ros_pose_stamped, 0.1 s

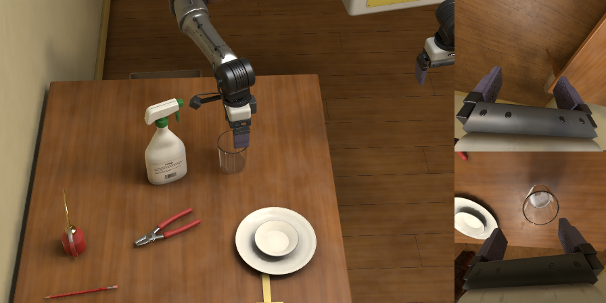R 419 -547 161, 8 0 -100, -100 0 -8, 94. L 447 -42 280, 0 0 -100, 0 -100 0, 94. Base. Camera 1662 -812 1593, -63 12 -77, 20 98 -1
right_pose: {position: {x: 0.4189, y: -0.5467, z: 0.1608}, orientation: {x: -0.707, y: 0.706, z: -0.028, w: 0.030}}
right_gripper: {position: 0.0936}
left_pose: {position: {x: 0.4470, y: -0.0418, z: 0.2796}, orientation: {x: 1.000, y: 0.000, z: 0.000, w: 0.000}}
left_gripper: {position: 0.0940}
base: {forward: 0.0000, left: 0.0000, turn_left: 0.000}

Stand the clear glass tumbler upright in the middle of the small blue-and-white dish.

right_pose: {position: {x: 0.4029, y: -0.5508, z: 0.1351}, orientation: {x: -0.708, y: 0.706, z: 0.000, w: 0.002}}
left_pose: {position: {x: 0.4468, y: -0.0417, z: 0.2795}, orientation: {x: 1.000, y: 0.000, z: 0.000, w: 0.000}}
